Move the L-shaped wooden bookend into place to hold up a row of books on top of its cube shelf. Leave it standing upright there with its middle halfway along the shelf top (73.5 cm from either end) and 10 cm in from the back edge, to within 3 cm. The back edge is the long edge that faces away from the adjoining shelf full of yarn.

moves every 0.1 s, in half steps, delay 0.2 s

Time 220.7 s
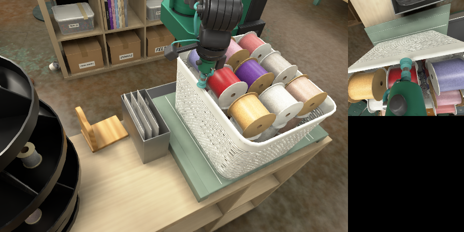C550 R528605359500600500454500589040e528563383

hold
R490496501500504500500
R477492502499510499500
R462492503499516499500
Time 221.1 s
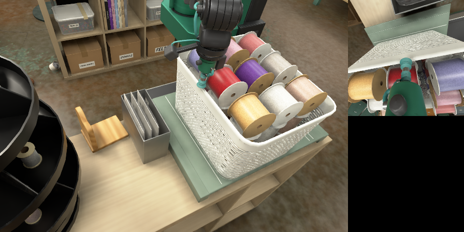C550 R527604359500600500455500589040e527563383

R450496506499522499500
R438502507497528500500
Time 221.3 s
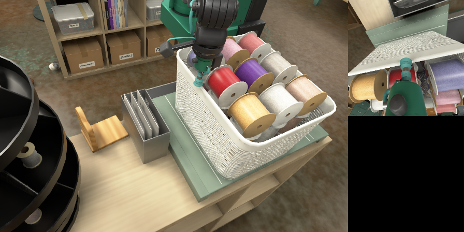C550 R523603359501600499460501592040e524562384

R426510509496532498500
R419520511496536498500
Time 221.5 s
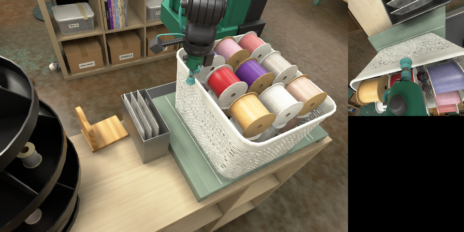C550 R517604360501600498470502595040e518562385

R419528511496536498500
R420532512496536498500
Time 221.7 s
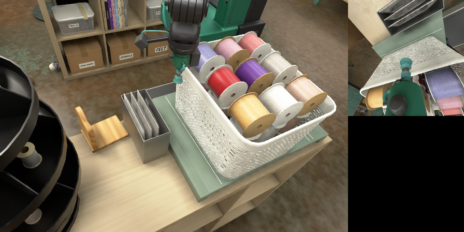C550 R508606361501600497482504598040e511564387

R422536514496536498500
R419542516496536498500
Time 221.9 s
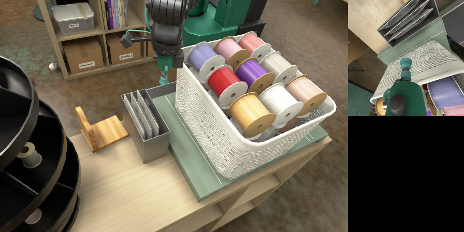C550 R500609363502600495496505600040e504567389

R418546515496536498500
R423544515496536498500
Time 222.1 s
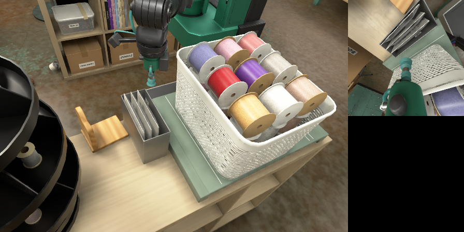C550 R491614364502600493510507599040e496571391

R426544515497536497500
R429542515496534498500
